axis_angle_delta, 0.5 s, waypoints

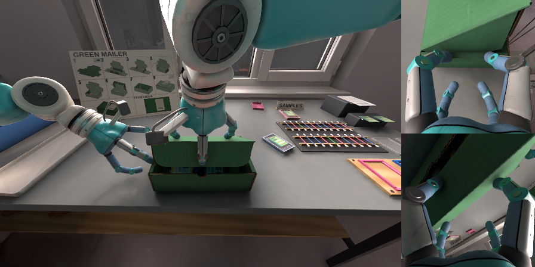R 407 -3 867, 44 0 -90, 90 0 44, 99, tips 0 -57 123, 56 0 123, 0 55 123, -56 0 123. L 411 139 796, 1 -71 -71, -70 -51 50, 61, tips 0 41 123, 41 0 122, 0 -33 122, -33 0 122. Base. Head 0 35. Camera 164 0 1042, 82 0 -57, 0 -100 0

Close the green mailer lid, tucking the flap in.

right position: -0.9 -0.4 -1.3; rotation: -0.02 -1.00 -0.03 7.4; gripper: 9.4; thumb: 0.0 0.6 0.1; index: -0.1 0.0 0.0; middle: 0.0 0.0 0.0; ring: 0.2 0.0 0.0
left position: -0.3 0.1 -1.0; rotation: 0.92 0.35 -0.15 1.7; gripper: 6.3; thumb: 0.0 -0.2 0.0; index: -0.3 0.0 0.1; middle: 0.0 -0.4 0.1; ring: -0.4 0.0 0.1
base: 0.0 0.0 0.0
